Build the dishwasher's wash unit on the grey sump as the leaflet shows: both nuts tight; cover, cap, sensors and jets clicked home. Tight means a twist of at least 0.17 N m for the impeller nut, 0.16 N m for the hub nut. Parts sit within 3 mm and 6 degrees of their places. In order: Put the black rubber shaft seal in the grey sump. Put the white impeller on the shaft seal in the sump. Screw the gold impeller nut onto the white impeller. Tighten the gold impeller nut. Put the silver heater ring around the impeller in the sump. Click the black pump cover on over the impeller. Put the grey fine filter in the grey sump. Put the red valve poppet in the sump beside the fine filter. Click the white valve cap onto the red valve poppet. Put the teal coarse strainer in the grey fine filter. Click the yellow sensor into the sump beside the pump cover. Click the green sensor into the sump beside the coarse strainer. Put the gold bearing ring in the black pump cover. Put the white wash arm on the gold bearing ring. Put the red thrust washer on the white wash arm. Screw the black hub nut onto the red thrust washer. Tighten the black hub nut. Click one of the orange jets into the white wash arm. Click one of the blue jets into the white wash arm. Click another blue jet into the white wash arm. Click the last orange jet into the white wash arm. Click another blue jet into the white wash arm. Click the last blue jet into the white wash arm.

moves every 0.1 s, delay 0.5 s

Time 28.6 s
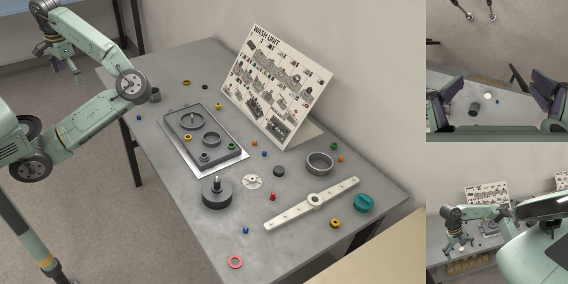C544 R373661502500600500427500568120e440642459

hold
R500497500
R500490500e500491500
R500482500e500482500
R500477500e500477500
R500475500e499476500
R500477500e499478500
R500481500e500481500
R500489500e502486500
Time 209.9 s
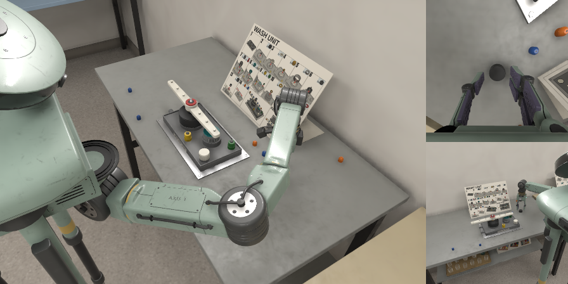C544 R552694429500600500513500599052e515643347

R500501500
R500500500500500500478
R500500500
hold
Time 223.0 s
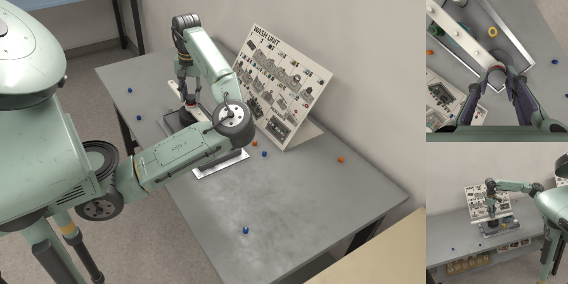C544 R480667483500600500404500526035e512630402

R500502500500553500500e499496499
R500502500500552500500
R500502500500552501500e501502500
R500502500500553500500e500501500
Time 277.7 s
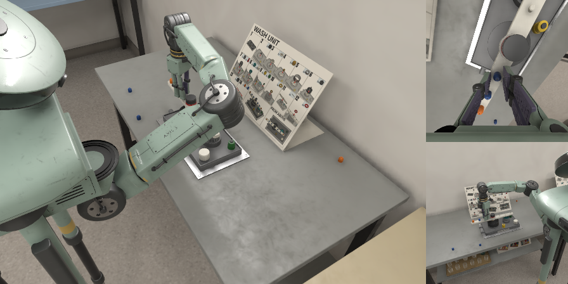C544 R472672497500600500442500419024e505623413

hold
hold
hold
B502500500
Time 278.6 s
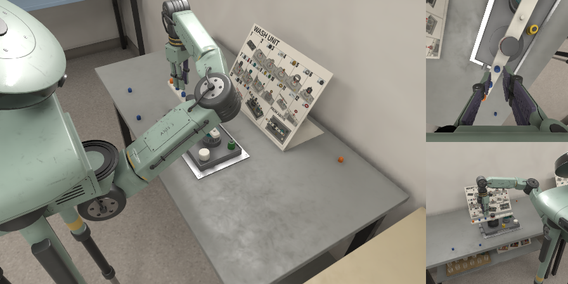C544 R472662497500600500442500419024e502618413

hold
hold
hold
hold
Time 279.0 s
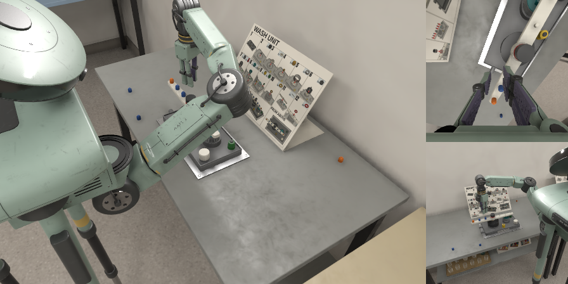C544 R482662502500600500442500419024e510618417

hold
hold
R503495496500497500500
R509492491500493500508
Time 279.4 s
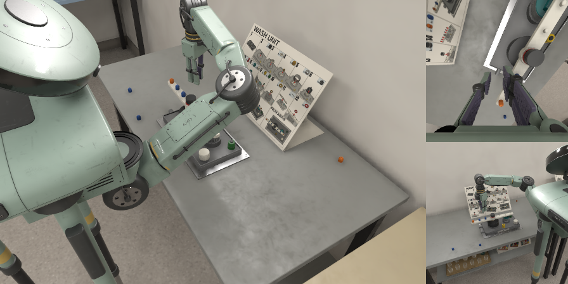C544 R484661504500600500442500419024e515618421

R518497480500489500500
R527505471500485500500
R532510466500483500500
R533510464499482500500
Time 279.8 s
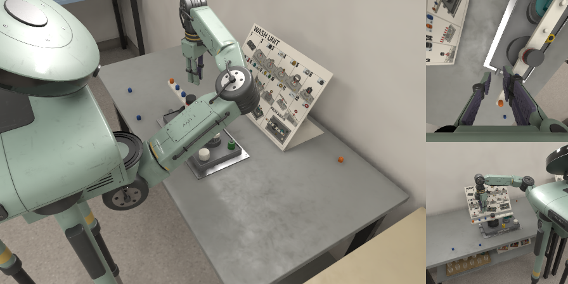C544 R485661504500600500442500418024e515618421

R532509465499482500500e516516464
R534510464499482500500e515519463
R534510465499482500500e512518463
R535510465499482500500e509515462
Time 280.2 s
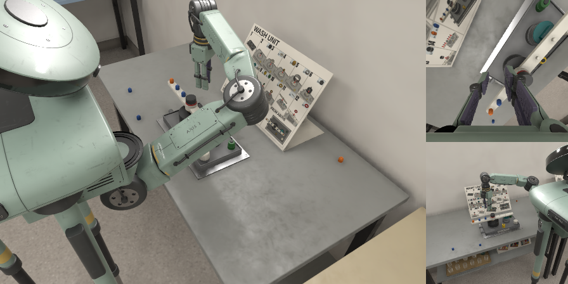C544 R494661494500600501459501409032e519619412

R535510467500482500500e502502461
R537510468500482499500
R539510471499482499500
R541511473499482500500e498502472
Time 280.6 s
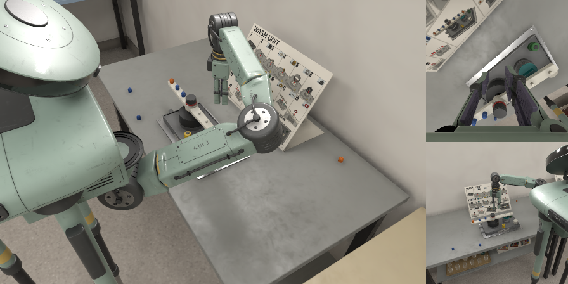C544 R509666478500600501485500401032e527626395

R543511475499482500500e497500475
R543509477500482499500
R544510481500482500500
R545511483500482500500e498500491
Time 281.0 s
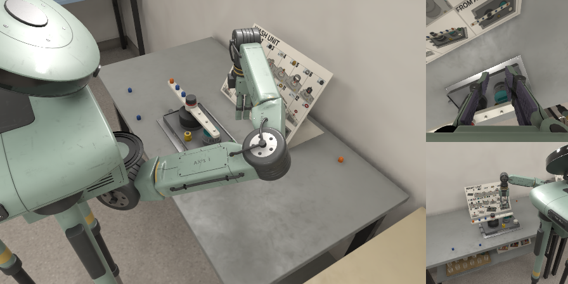C544 R527670463500600501516501401032e529632375

R547511485500482499500e498497495
R547509488500482499500
R548509491500482499500
R548510493500482499500
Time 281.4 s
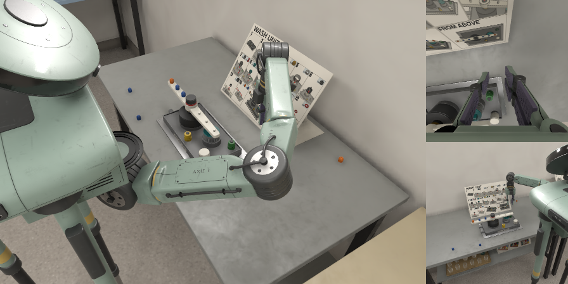C544 R543675453500600500539500408032e529633367

R548510495500481499500
R549510495500481499500
R549510495500482499500
R549510495500482499500
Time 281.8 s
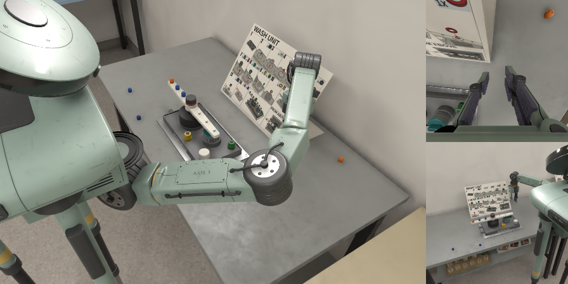C544 R564679447499600500562501422032e529635365

R547512496500482498500
R542515497500484498500
R529519498500490499500
R513519500
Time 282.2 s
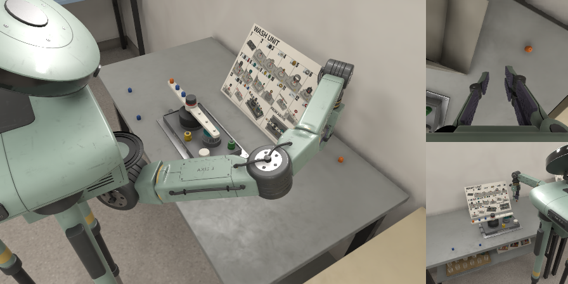C544 R585683444499600500581501442032e531639373

R504512501
R501503501
hold
R500500501500500499500
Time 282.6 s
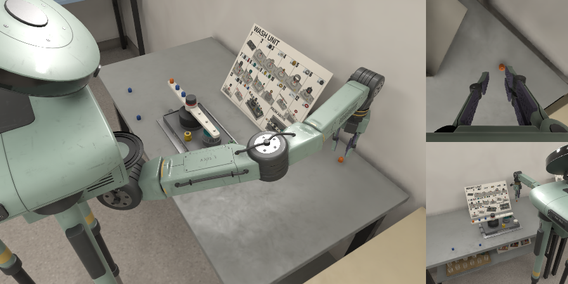C544 R604689442498600500593502464032e532643388

hold
hold
R500505501
R499511501
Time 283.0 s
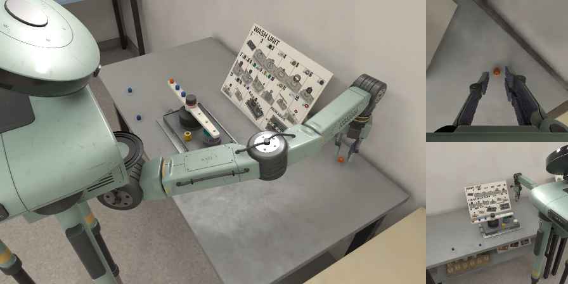C544 R606694442499600500593501465032e532645391

R499514500
R500512500
R500508500
R500504500
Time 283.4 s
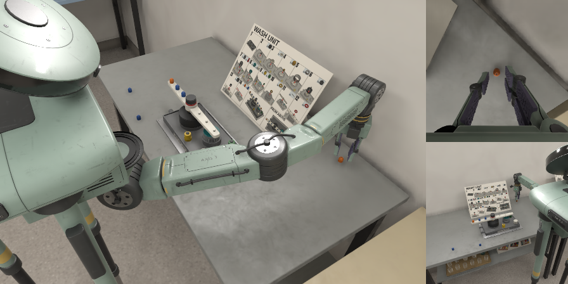C544 R606694442500600500594500465032e532645391

hold
hold
R500500500500500500476
hold
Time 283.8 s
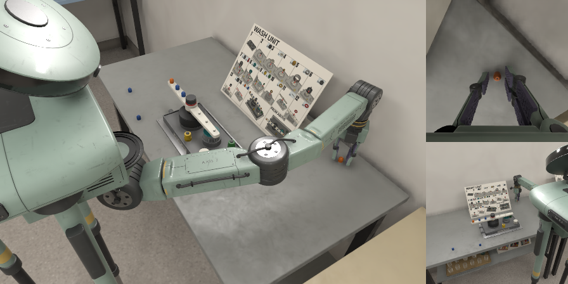C544 R606699442500600500594500465032e533648389

hold
hold
hold
hold
hold
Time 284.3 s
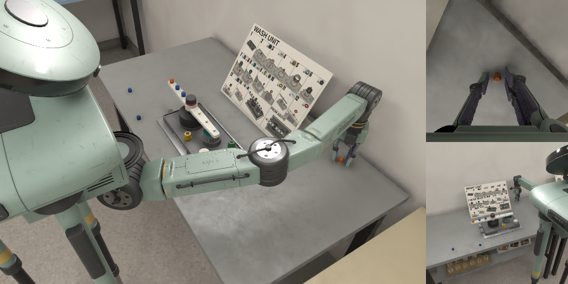C544 R606700442500600500594500465031e533648389

hold
R500499500
R500491500500500500504
R500483500
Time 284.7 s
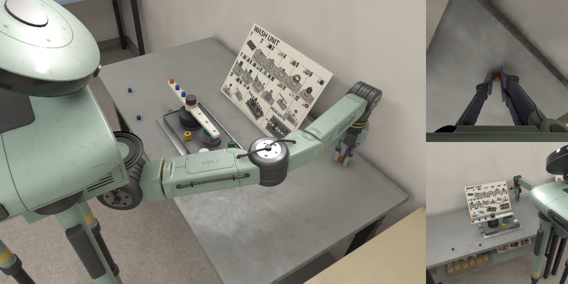C544 R606700442500600500594500465014e533648389

R500479500
R499482500
R500489501
hold
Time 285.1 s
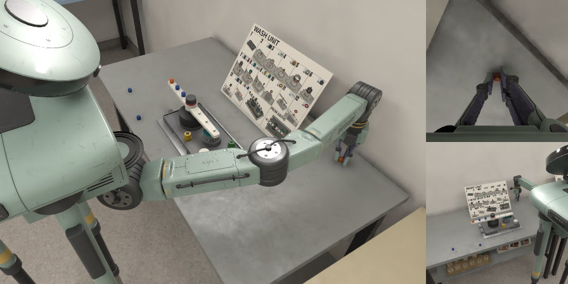C544 R606700442500600500594500465014e533648389

hold
hold
R493493499500498500500
R485485498500495500500
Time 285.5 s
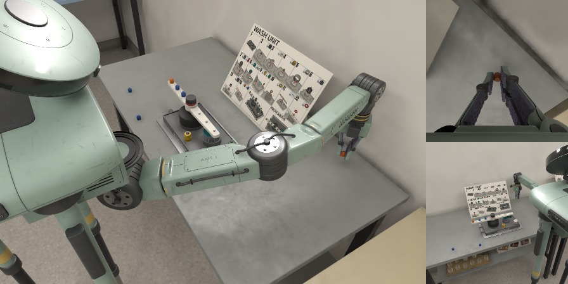C544 R606692442500600500594500465014e532644391

R470482497500491500500
R455485496500489500500
R448486496500488501500
R446485496500487502500
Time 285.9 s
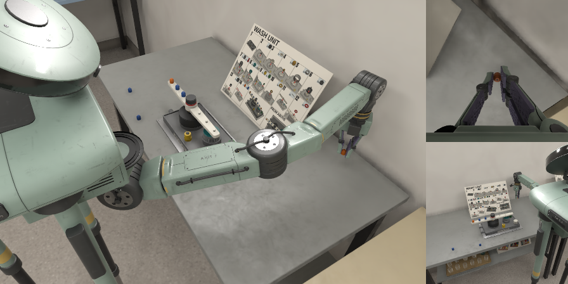C544 R606691442500600500594500465014e532644391

R446485496500487502500
R446485497500487502500e489482472
R445485499500487502500e489480478
R446485500500488501500
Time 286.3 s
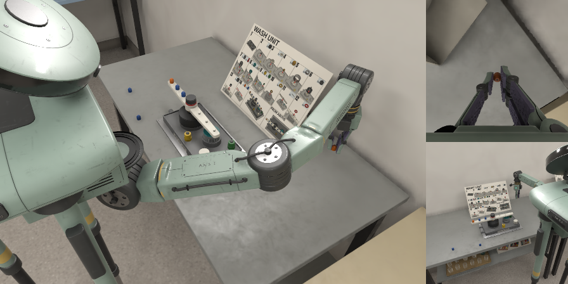C544 R593685441502600500597498476014e532640376

R447486502500488501500
R447485504500487502500
R446485506499487502500
R447485507499488501500
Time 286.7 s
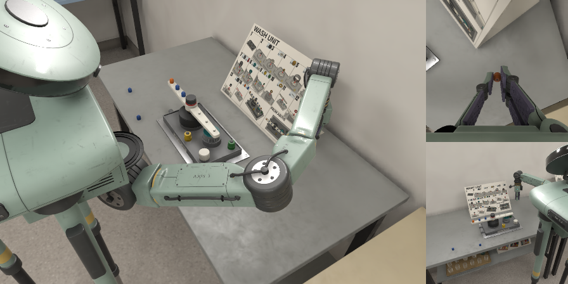C544 R570678440501600500600499495014e528635361

R447485509500487501500
R446485511500487501500
R448485511500488501500
R448486512500487501500
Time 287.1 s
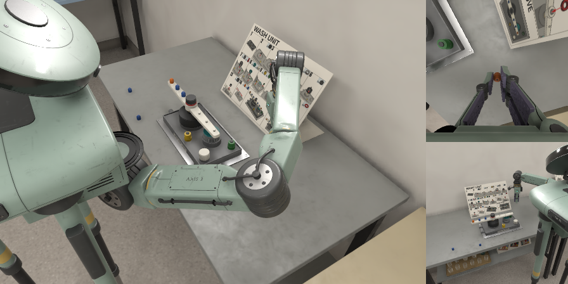C544 R546672440501600500599499514014e524630354

R453492511500489502500e504497519
R458500509500491501500e507504519
R474511506500494501500
R489518503
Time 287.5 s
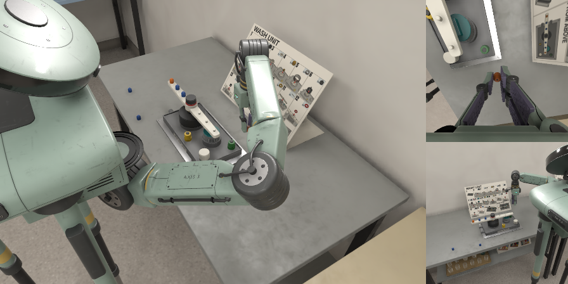C544 R523665444501600500595499533014e523625356

R496514502
R499506501
hold
hold
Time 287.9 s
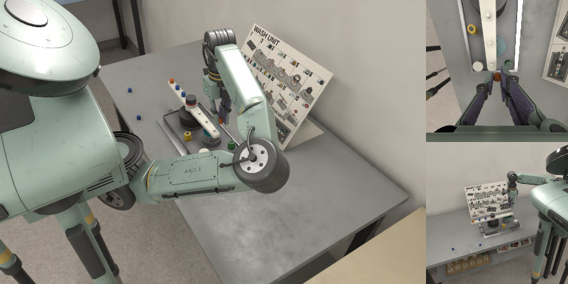C544 R502662448501600500588499548014e524623363

R501503500
R501506501500500499500
R501505501
R500502500
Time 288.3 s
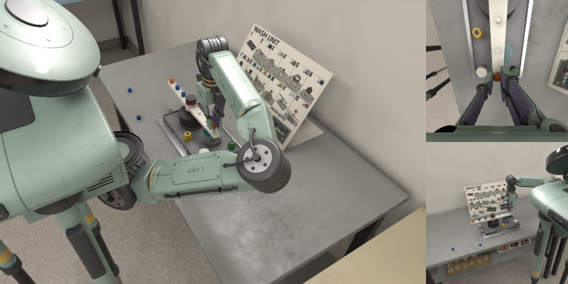C544 R499668449500600500587500550014e525625365

R500501500
hold
hold
hold
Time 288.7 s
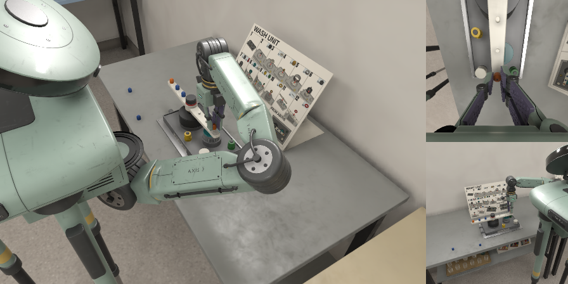C544 R500669449501600500587499550014e526626365

hold
R501501499501501501500
R501504499502501502500
R500507500501500501500
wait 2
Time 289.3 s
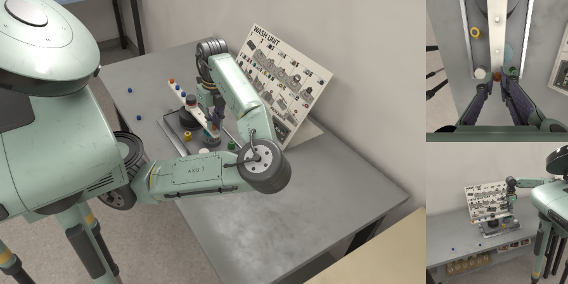C544 R500670449501600500587499550014e526626365

R500500500
hold
hold
R500502500
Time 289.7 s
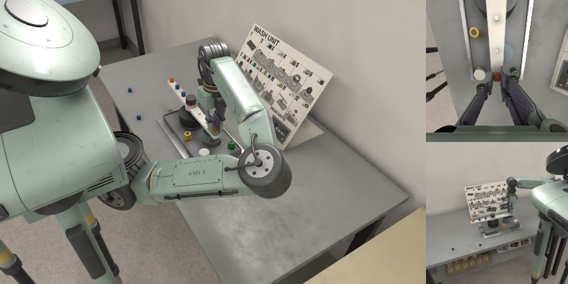C544 R500672449500600501587500549014e526628363

R500504500
R500505500499500500500
R500505500
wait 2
R500499500
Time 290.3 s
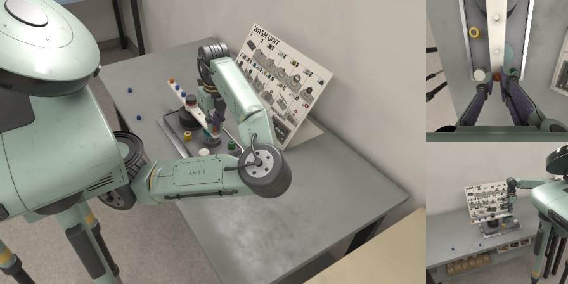C544 R500672449500600501587500549014e526628363

R500496500
R500494500
R500493500
hold
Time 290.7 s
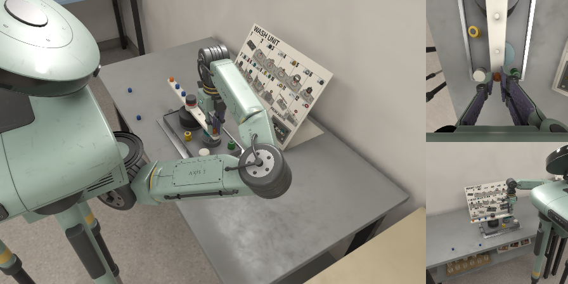C544 R500674449500600500587500549014e526628364

hold
hold
R500502500
R500503500500500500514
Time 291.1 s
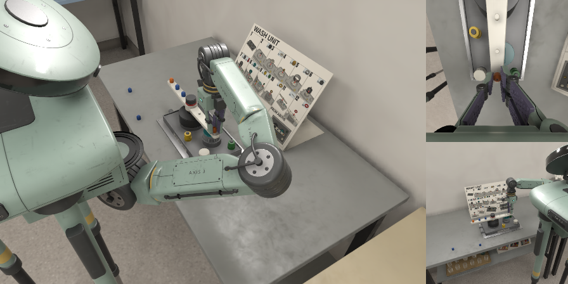C544 R500672449500600500587500549014e526628364

R500502500500500500510
R500501500
hold
R500498500
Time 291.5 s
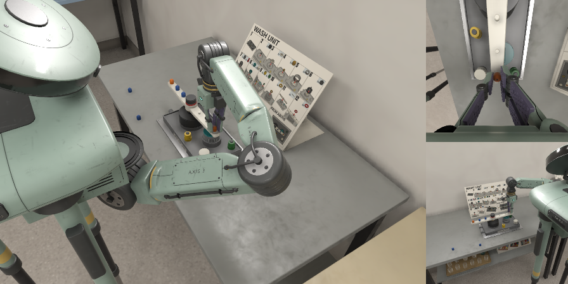C544 R500671449500600500587500549014e526627364

R499489500
R497478502
R489468508
R478464515500500500508
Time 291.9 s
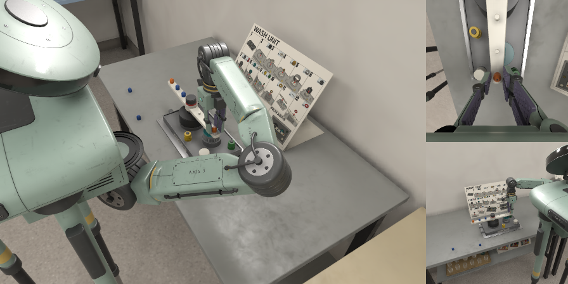C544 R500672449500600500587500549024e526628364

R466473522
R458487528e496484544
R456497530e499495551
R455500531e499501555
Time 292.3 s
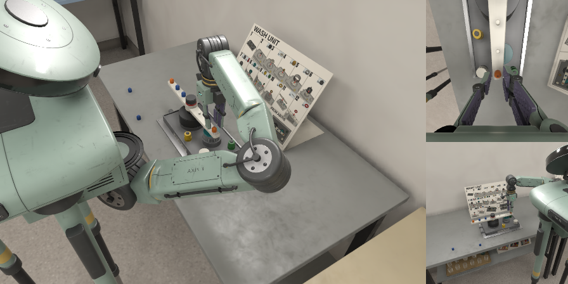C544 R499665449500600500587500549024e525625365

R454500531e495501556
R454500530e491504557
R454500530e486504556
R454501531e481500553
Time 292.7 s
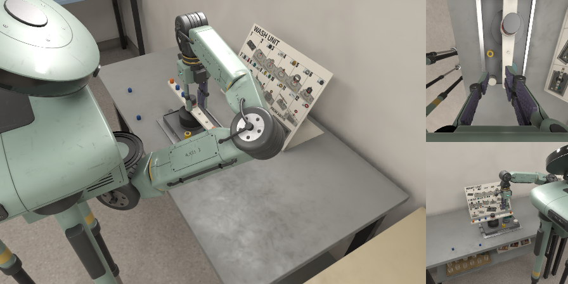C544 R483656460500600500587500549032e523616379

R455500531e479504552
R454500531e474504551
R454502531e470499544
R456506529e468496538
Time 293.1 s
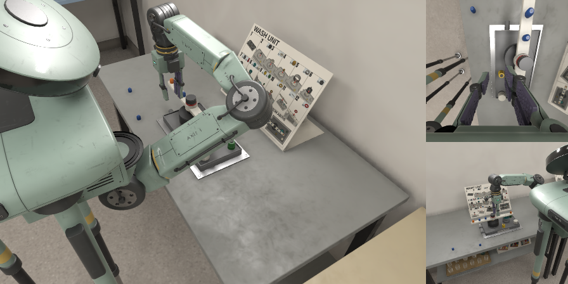C544 R461656475500600499587500549032e519616409

R462518526
R470532521
R482545513
R493552505
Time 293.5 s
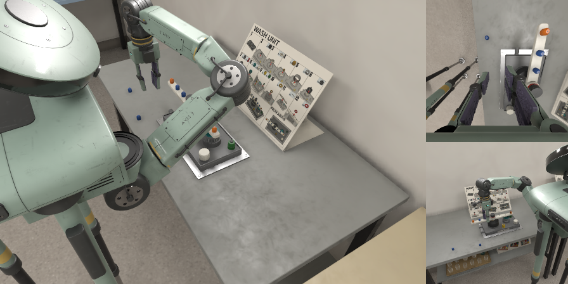C544 R444656487500600499587500549032e511617427

R500554501
R501551500
R501542500
R501527500
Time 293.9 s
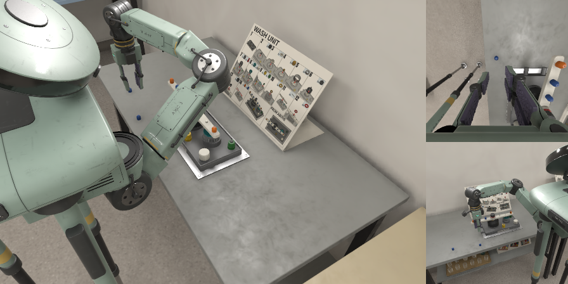C544 R428666497500600499587500549032e499618442

R501514499
hold
R500500500
hold
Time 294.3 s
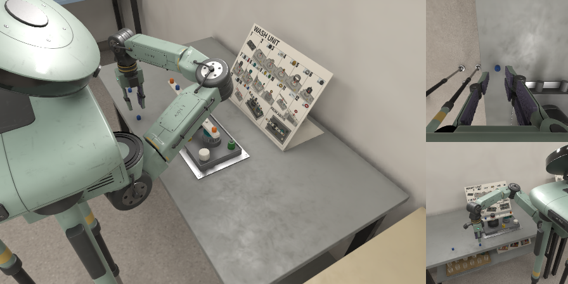C544 R427688497500600499587500549032e501627445

R500501500
R500506500
R501511500
R501513500
R501512500
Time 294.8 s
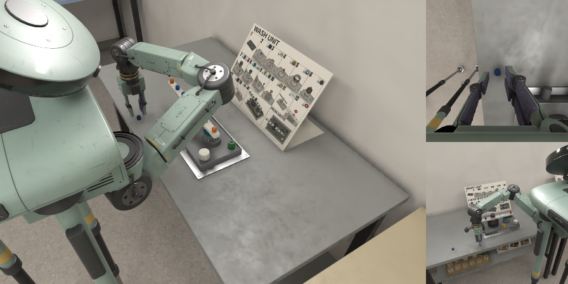C544 R427694497500600500587500549032e502630446

R500508500
R500504500
hold
hold
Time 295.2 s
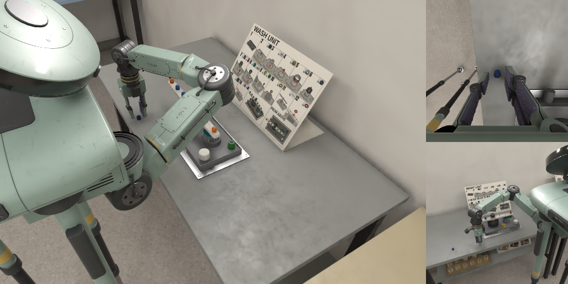C544 R427697497500600500587500549032e502631446

R500500500500500500477
hold
hold
hold
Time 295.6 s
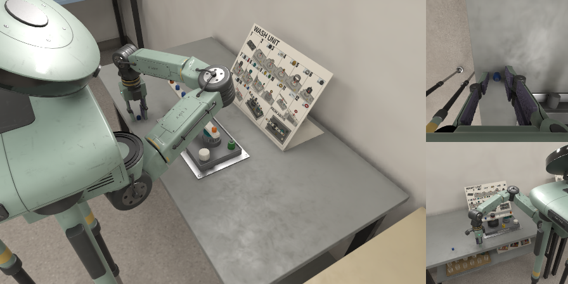C544 R428700497500600500587500549032e502633447

hold
hold
hold
R500500500500500500494
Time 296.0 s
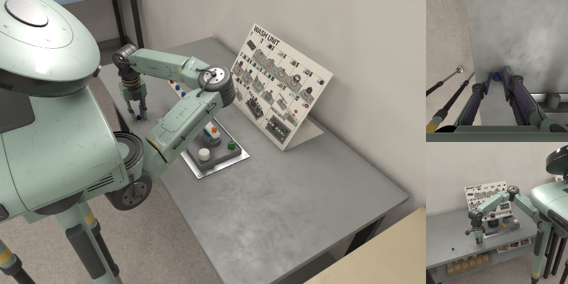C544 R428700497500600500587500549022e502633447

R500498500500500500504
R500491500
R500483500
R500481499
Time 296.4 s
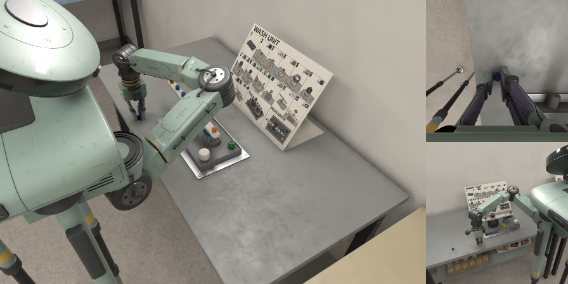C544 R428700497500600500587500549014e502633447

R500482500
R500490500
R500497500
hold
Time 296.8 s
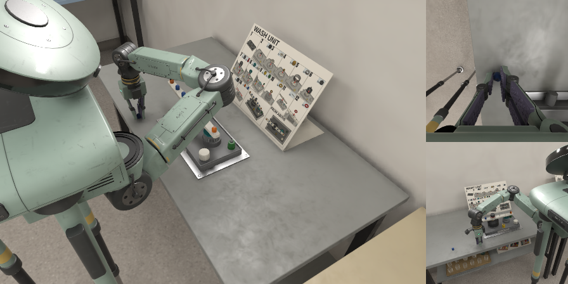C544 R428697497500600500587500549014e502632446

hold
R502492495
R504485487
R508483473
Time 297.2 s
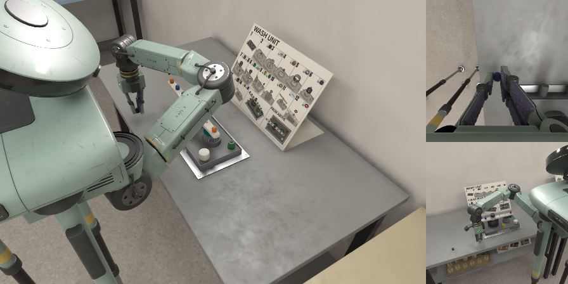C544 R428691497500600500587500549014e502629445

R512486460e521496475
R515486452e526510475
R516485451e525511474
R518485453e523503469
R521484455e521500465
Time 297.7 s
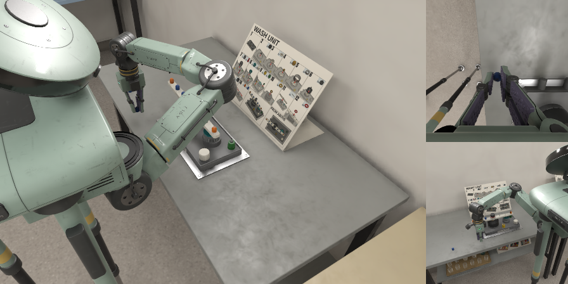C544 R429687493500600500587500549014e503627443

R529482461e521499458
R537480470499499500500e520497451
R543480484
R547480496
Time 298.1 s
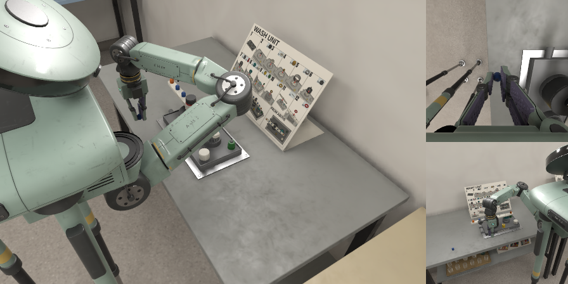C544 R435680473500600501587500549014e513628431

R548482508e508503471
R548484516499500499500e504497477
R548484520e499487479
R546487521e498488484
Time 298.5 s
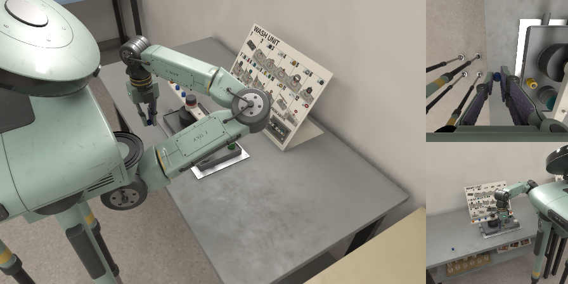C544 R449672458500600501587500550014e523628413

R542493520
R535502517
R522512511
R510518505
